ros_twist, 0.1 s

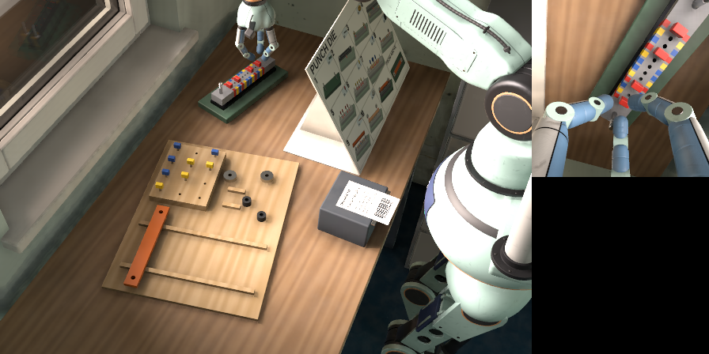R 613 -252 100, -9 3 -100, 96 -25 -9, 20, tips 0 -18 146, 16 9 146, -16 9 147. Base. Camera 85 963 1149, 25 -61 -75, -92 -40 1

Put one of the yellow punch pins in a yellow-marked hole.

twist: {linear: {x: -0.023, y: 0.234, z: 0.033}, angular: {x: 0.00, y: -0.06, z: 0.23}}
gripper: {position: 0.020}
thumb: {thumb_x: 0.000, thumb_y: 0.000, thumb_z: 0.000}
index: {index_x: 0.000, index_y: 0.000, index_z: 0.000}
middle: {middle_x: 0.000, middle_y: 0.000, middle_z: 0.000}
cmd_vel: {linear: {x: 0.000, y: 0.000}, angular: {z: 0.00}}
